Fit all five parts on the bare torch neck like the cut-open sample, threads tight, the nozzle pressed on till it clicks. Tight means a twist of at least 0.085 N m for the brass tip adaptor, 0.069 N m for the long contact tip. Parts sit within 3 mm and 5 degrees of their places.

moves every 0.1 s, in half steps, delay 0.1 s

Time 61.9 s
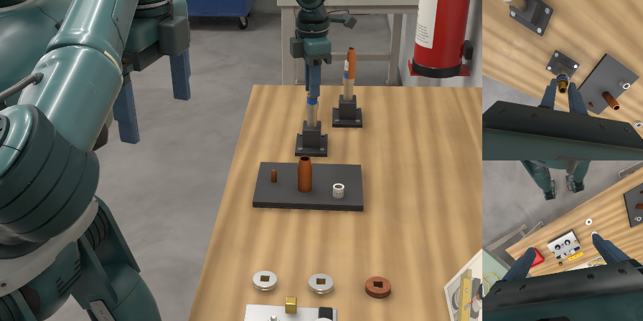C530 R465580417502600503545497589110e453561352 L532639555501600497519497402022e462560578

L500500500500426500500
L500500500500392500500
L500500500500382500500
L500500500500382500500
L500500500498380499500
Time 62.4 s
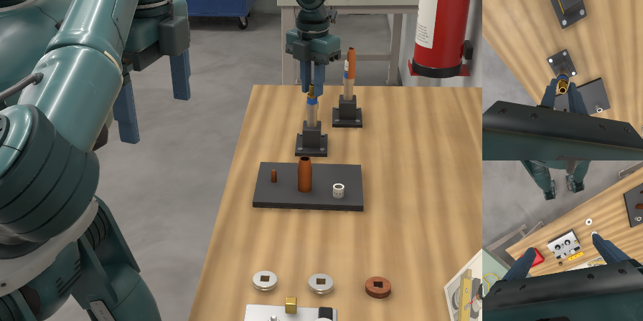C530 R465580417502600503545497589110e453561352 L532639557503600498584497447022e463558577

L500500500498382499500
L500500500500382500500
L500500500500380500500
L500500500500382500500
L500498500500382500500
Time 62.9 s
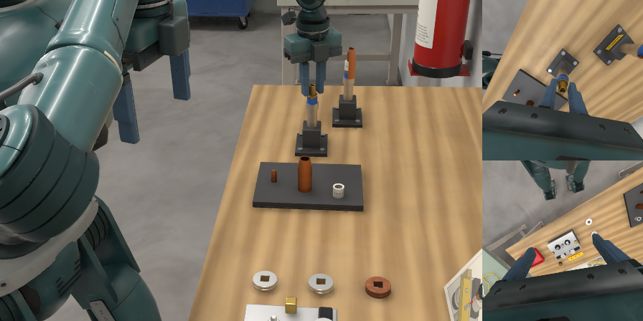C530 R465580417502600503545497589110e453561352 L530639559504600501585496553022e463556576

L500500500500382500500
L500500500498380499500
L500500500498378499500
L500500500500406500500
L500500500500456500500
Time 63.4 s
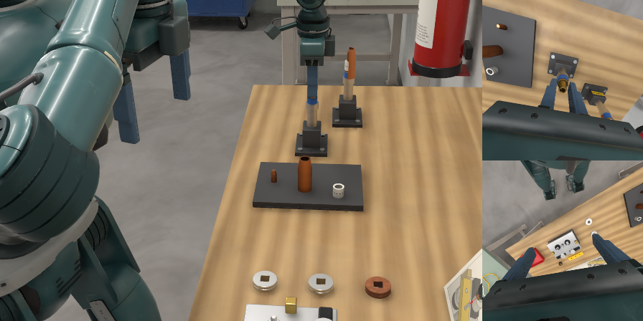C530 R465580417502600503545497589110e453561352 L528639558501600503500497600022e464554575

hold
hold
hold
hold
L500500500500500500494
hold
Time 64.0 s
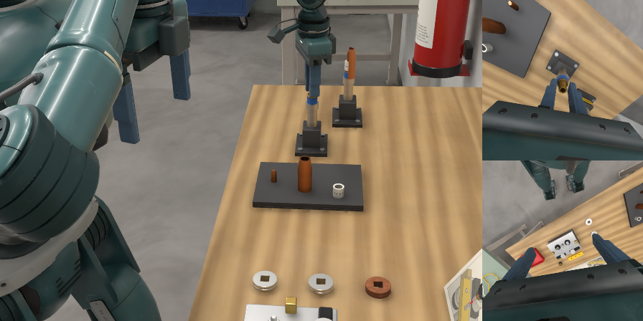C530 R465580417502600503545497589110e453561352 L528639558501600503481497598019e464553575

L500500500500500500494
L500500500500500500494
L500500500500500500495
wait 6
L500500500500518500500
L500500500500550500500
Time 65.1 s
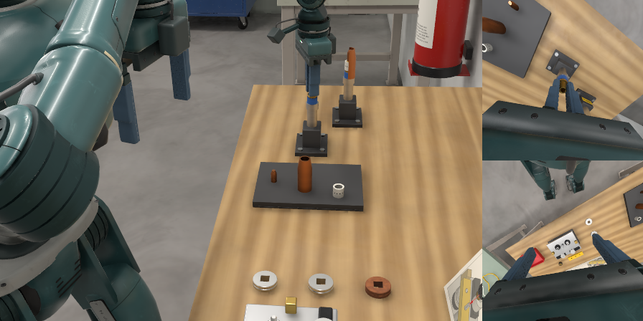C530 R465580417502600503545497589110e453561352 L528639558501600503482497598013e464553575

L500500500500572500500
L500500500500578500500
L500500500502580501500
L500500500502580501500
L500500500500580500500
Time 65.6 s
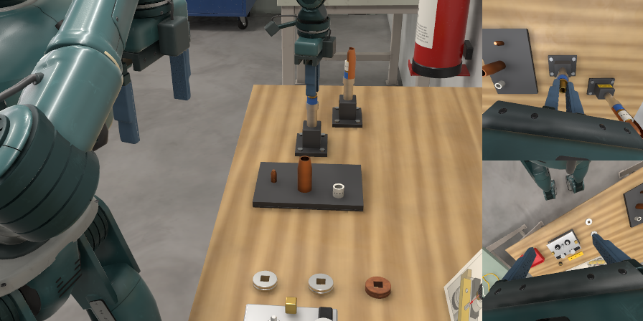C530 R465580417502600503545497589110e453561352 L529639559502600503548496588014e464556576

L500500500500578500500
L500500500500578500500
L500500500500578500500
L500500500500578500500
L500500500500580500500
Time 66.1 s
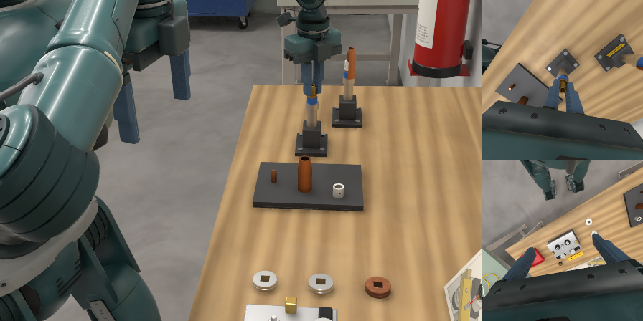C530 R465580417502600503545497589110e453561352 L531639558503600500595497532013e463557577

L500500500500580500500
L500500500502580501500
L500500500501580498500
L500500500500580500500
L500500500500578500500
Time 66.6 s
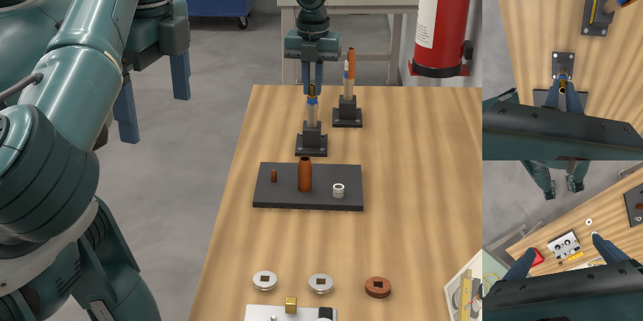C530 R465580417502600503545497589110e453561352 L532639557503600498591496459014e463559577

L500500500500578500500
L500500500500580500500
L500500500500580500500
L500500500501578498500
L502500501501562498500
